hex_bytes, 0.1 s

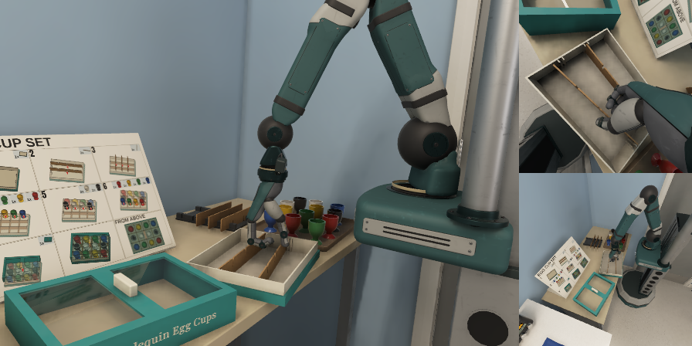R 68 290 851, 59 80 -14, -78 60 18, 11, tips 16 43 123, 23 68 99, 5 71 104. Base. Camera 354, 1 16 99, 100 -6 0

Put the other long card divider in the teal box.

801830842800800800E10800800800800800800800800800800800800
